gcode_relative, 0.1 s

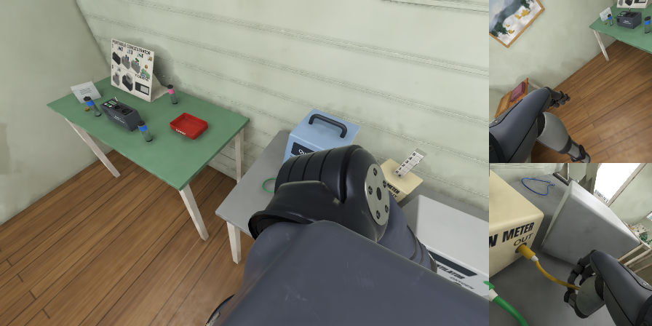R -155 -608 30, -16 -5 -99, -96 25 14, 0, tips 17 41 107, 19 51 108, 7 45 63, -11 43 56, -22 42 51. L 430 218 468, 0 0 -100, -100 0 0, 96, tips 15 12 123, 21 -106 124, 4 -106 125, -13 -107 122, -28 -104 102. Base. Head -58 50. Camera 91 -65 738, 34 -55 -77, -85 -53 0

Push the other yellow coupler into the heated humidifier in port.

T1 G91 G1 X-0.1 Y2.4 Z2.2 A-0.2 B0.3 C0.4 S0.1
